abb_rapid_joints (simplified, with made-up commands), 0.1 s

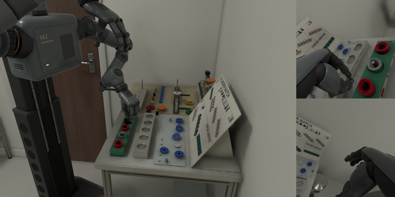R joints 83 65 -40 114 -103 102 -118, 468 -84 489, 0 0 -100, 100 0 0, 96, tips 17 -13 122, 29 106 123, 6 107 125, -18 107 121. L joints 17 67 -72 135 -8 -59 80, 397 120 89, 7 -3 -100, -97 24 -8, 0, tips 16 -35 123, 24 -58 125, 6 -44 69, -13 -41 61. Torso joints 790. Base. Camera 907 -680 645, -41 80 -43, 89 46 0
T_ROB_R: MoveAbsJ [83.2,65.2,-39.8,114.1,-103.0,101.9,-118.1], v10, fine, tool0;
T_ROB_R: g_MoveTo 96.0;
T_ROB_R: Set_thumb [16.8,-12.7,121.9];
T_ROB_R: Set_index [29.1,106.0,123.5];
T_ROB_R: Set_middle [5.6,107.0,124.6];
T_ROB_R: Set_ring [-18.0,106.8,121.1];
T_ROB_L: MoveAbsJ [17.5,67.2,-72.0,134.9,-8.0,-59.1,80.4], v10, fine, tool0;
T_ROB_L: g_MoveTo 0.0;
T_ROB_L: Set_thumb [16.4,-35.1,123.5];
T_ROB_L: Set_index [24.5,-57.9,125.2];
T_ROB_L: Set_middle [5.6,-43.6,68.7];
T_ROB_L: Set_ring [-13.3,-41.3,60.9];
Set_torso [790.2];
Set_base [0.0,0.0,0.0];

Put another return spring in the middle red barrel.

T_ROB_R: MoveAbsJ [83.2,65.2,-39.8,114.0,-103.0,101.9,-118.2], v10, fine, tool0;
T_ROB_L: MoveAbsJ [18.3,66.8,-74.1,135.6,-9.0,-60.4,81.3], v100, fine, tool0;
T_ROB_L: Set_thumb [17.7,-40.8,122.0];
T_ROB_L: Set_index [24.5,-52.0,123.5];
T_ROB_L: Set_middle [5.6,-43.6,68.6];
T_ROB_L: Set_ring [-13.2,-41.3,60.8];
Set_base [-0.2,0.0,0.0];
